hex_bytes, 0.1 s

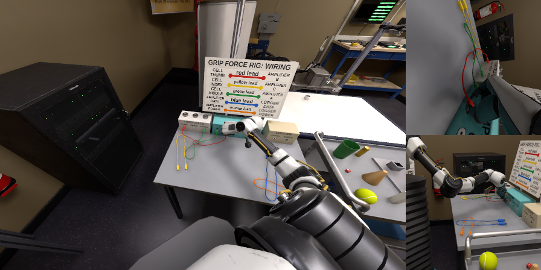R 151 600 604, 4 82 57, -100 1 6, 3, tips 20 35 123, 16 62 126, 7 45 63, -10 43 56, -22 42 51. Base. Camera 650, 0 71 70, 100 0 0

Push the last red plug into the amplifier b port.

800800800800800800E057F87FE80C8008008008008007F380080D8007F380D800800800800
